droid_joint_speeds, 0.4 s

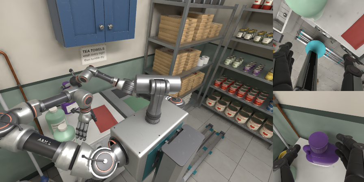R joints 81 -2 -53 45 -141 54 -71, 854 80 286, 78 32 -55, 38 -93 0, 92, tips 0 -57 145, 23 53 147, 0 52 147, -23 52 147. L joints 117 42 -108 122 -72 81 13, 386 162 233, 0 0 -100, 46 -89 0, 126, tips 0 76 145, 23 -74 147, 0 -74 147, -23 -74 147. Torso joints 716. Base. Camera -199 397 932, 56 -61 -56, -69 -71 8

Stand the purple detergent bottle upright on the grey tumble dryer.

[0.06, -0.19, 0.07, -0.50, 0.07, -0.24, -0.25, 0.37, 0.000, 0.009, 0.000, 0.000, -0.014, 0.000, 0.000, -0.014, 0.000, 0.000, -0.014, 0.000, 0.00, 0.00, 0.00, 0.00, 0.00, 0.00, 0.00, 0.00, 0.000, 0.000, 0.000, 0.000, 0.000, 0.000, 0.000, 0.000, 0.000, 0.000, 0.000, 0.000, 0.000, 0.000, 0.000, 0.000]
